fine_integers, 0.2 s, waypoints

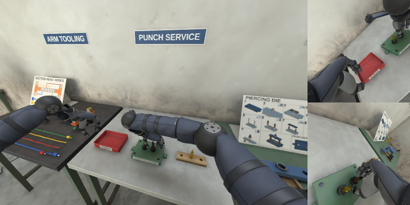R 574 37 68, -1 0 -100, 34 -94 0, 38, tips 15 21 124, 21 73 125, 4 73 125, -12 74 122, -27 76 109. L 556 341 163, 0 0 -100, -93 38 0, 30, tips 15 -24 124, 24 -70 126, 6 -69 125, -10 -40 66, -21 -39 60. Base. Camera 142 6 549, 89 5 -46, 6 -100 0
57394,3692,6824,30945,5372,-93,3768,1490,2055,12413,2101,7319,12526,400,7328,12549,-1244,7412,12174,-2739,7585,10932,55592,34104,16268,17490,-26062,-9,3032,1474,-2422,12398,2365,-6973,12552,586,-6935,12533,-1043,-4000,6620,-2093,-3918,5954,0,0,0

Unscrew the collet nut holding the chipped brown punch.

57316,3710,4919,30952,5386,-62,3756,1507,2077,12421,2098,7339,12529,403,7348,12555,-1245,7377,12174,-2735,7582,10935,55593,34079,16279,17489,-26064,-11,3047,1469,-2385,12435,2360,-6959,12511,583,-6955,12540,-1060,-4009,6631,-2033,-3917,5962,1,0,-1
